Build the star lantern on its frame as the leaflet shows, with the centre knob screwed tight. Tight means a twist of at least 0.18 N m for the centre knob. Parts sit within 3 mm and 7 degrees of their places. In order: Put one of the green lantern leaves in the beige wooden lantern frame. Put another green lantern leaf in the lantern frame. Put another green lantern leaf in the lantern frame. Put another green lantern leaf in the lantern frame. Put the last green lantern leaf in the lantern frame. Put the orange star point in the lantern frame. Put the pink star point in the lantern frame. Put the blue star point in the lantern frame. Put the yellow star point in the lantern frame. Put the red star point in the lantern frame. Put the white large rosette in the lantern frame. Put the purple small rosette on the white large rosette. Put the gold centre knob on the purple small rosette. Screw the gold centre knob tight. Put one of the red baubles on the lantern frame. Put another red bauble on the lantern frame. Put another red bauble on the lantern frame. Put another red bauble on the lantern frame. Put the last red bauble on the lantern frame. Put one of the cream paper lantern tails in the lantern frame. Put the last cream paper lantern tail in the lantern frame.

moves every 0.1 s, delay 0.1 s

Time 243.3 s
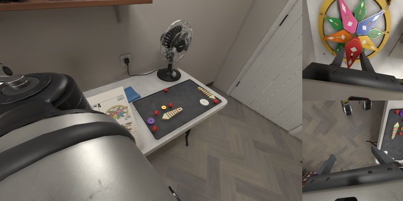C546 R589537262500600500434500575110e614515203 L360615334501600500548500412046e395537275 E549546

L495523499
L499513500
hold
hold
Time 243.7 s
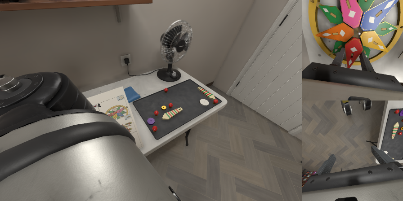C546 R589537262500600500434500575110e614515203 L358621333500600500548500412046e396541277 E549546

hold
hold
L501501500
L502503500
L503504500
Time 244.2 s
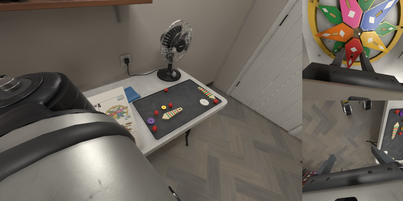C546 R589537262500600500434500575110e614515203 L359622333500600500548500412046e396541277 E549546

L502504500500499500500
hold
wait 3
L499500499
hold
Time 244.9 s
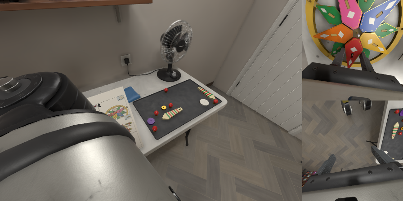C546 R589537262500600500434500575110e614515203 L359623333500600500548500413046e396542277 E549546

hold
hold
L500500501
L500501501500501500500
L500502501
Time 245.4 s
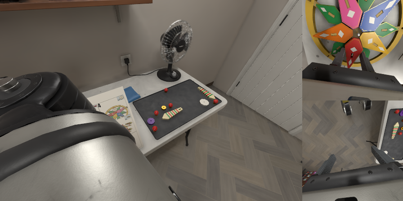C546 R589537262500600500434500575110e614515203 L359623333500600500548500413046e396542277 E549546

L500503501
L500505500
L500505500
L500505500
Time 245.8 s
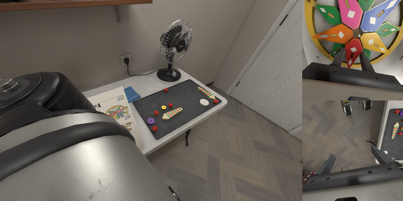C546 R589537262500600500434500575110e614515203 L359625333500600500548500412046e396543277 E549546

L500504500
L500504500
L500505500
L499504500
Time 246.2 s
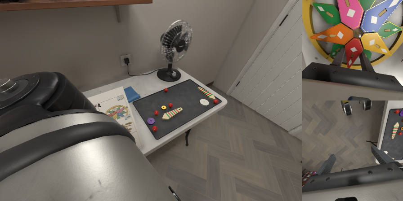C546 R589537262500600500434500575110e614515203 L359627333500600500548500412046e396544278 E549546

L500500500
hold
hold
hold
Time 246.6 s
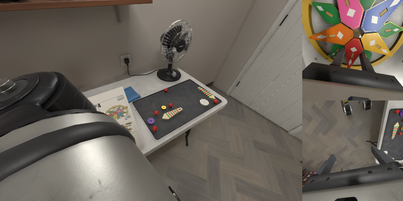C546 R589537262500600500434500575110e614515203 L359627333500600500548500412046e396544278 E549546

hold
hold
L500500500500500500514
L500501500500500500508
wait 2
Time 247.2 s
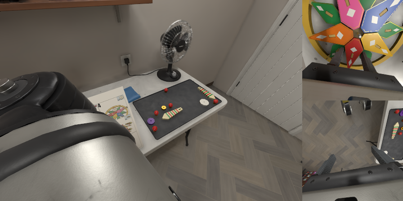C546 R589537262500600500434500575110e614515203 L359627333500600500548500412054e396545278 E549546

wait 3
L500497500
L500492499
L501485499
L501480500
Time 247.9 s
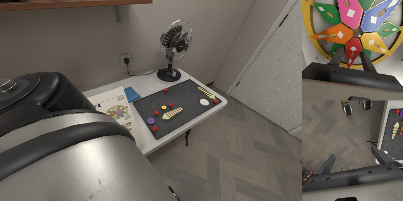C546 R589537262500600500434500575110e614515203 L359622333500600500548500412054e396542277 E549546

L501478501
L500477502
L500480502
L500485501
